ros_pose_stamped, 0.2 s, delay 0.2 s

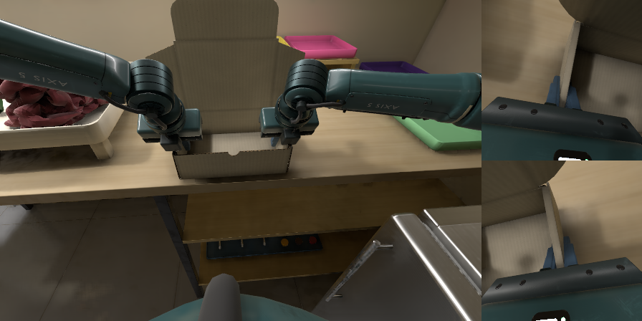R 532 -128 23, 49 1 -87, 3 -100 0, 9. L 516 102 34, 50 1 -87, 1 -100 0, 9. Base. Head -4 42. Camera 112 -6 341, 74 -5 -67, -7 -100 0
right_pose: {position: {x: 0.5323, y: -0.1282, z: 0.0227}, orientation: {x: -0.968, y: -0.014, z: -0.251, w: 0.002}}
right_gripper: {position: 0.0092}
left_pose: {position: {x: 0.5163, y: 0.1019, z: 0.0344}, orientation: {x: -0.966, y: -0.005, z: -0.258, w: 0.002}}
left_gripper: {position: 0.0088}
base: {forward: 0.0000, left: 0.0000, turn_left: 0.000}
head: {pan: -0.071, tilt: 0.732}

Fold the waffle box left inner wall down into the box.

right_pose: {position: {x: 0.5322, y: -0.1283, z: 0.0196}, orientation: {x: -0.966, y: -0.022, z: -0.256, w: 0.005}}
right_gripper: {position: 0.0071}
left_pose: {position: {x: 0.5173, y: 0.1028, z: 0.0306}, orientation: {x: -0.966, y: -0.005, z: -0.258, w: 0.002}}
left_gripper: {position: 0.0084}
base: {forward: 0.0001, left: 0.0000, turn_left: 0.000}
